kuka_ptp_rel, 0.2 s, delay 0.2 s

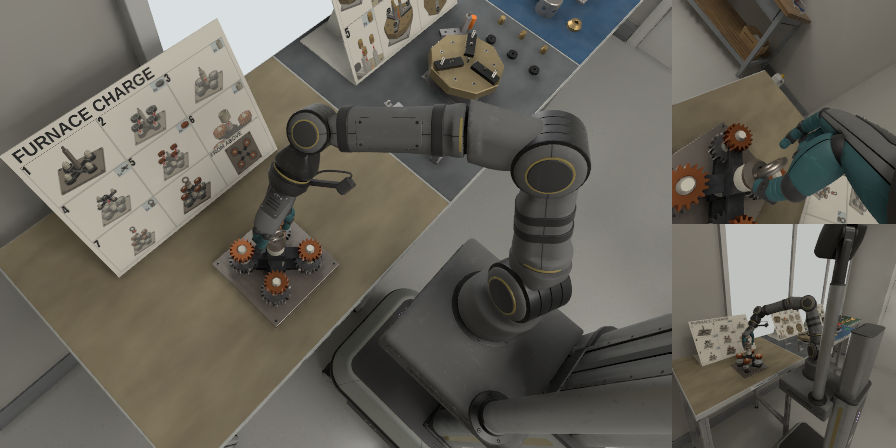R joints 24 22 50 97 22 58 -83, 421 228 165, 0 0 -100, -9 100 0, 30, tips 16 9 104, 13 67 105, 5 36 62. Torso joints 530. Base. Camera 192 429 912, 21 -36 -91, -73 -68 10

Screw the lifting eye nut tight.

PTP_REL {A1 0.32, A2 -0.16, A3 0.05, A4 0.35, A5 0.19, A6 -0.05, A7 -0.34}
GRIP(19.8)
SET_thumb({thumb_x -1.0, thumb_y 8.1, thumb_z 0.0})
SET_index({index_x 0.0, index_y -4.5, index_z 0.0})
